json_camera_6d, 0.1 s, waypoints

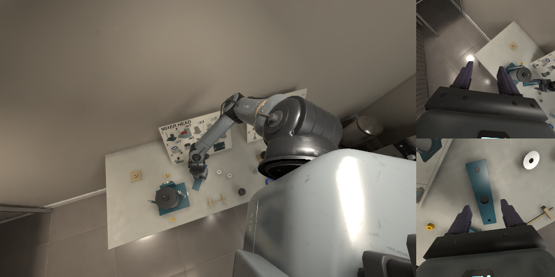R -52 225 994, 0 44 90, 94 30 -15, 66. L -346 405 405, -49 6 87, 56 -74 37, 55. Camera 1050, 0 -44 -90
{"right": {"position": [-0.052, 0.225, 0.994], "rotation": [0.335, -0.846, 0.415, 0.942, 0.300, -0.150], "gripper": 0.066}, "left": {"position": [-0.346, 0.405, 0.405], "rotation": [-0.665, -0.671, -0.329, 0.564, -0.739, 0.368], "gripper": 0.055}}

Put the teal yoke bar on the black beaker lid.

{"right": {"position": [-0.054, 0.238, 1.023], "rotation": [0.335, -0.846, 0.415, 0.942, 0.300, -0.149], "gripper": 0.066}, "left": {"position": [-0.346, 0.404, 0.406], "rotation": [-0.665, -0.671, -0.329, 0.564, -0.739, 0.368], "gripper": 0.055}}
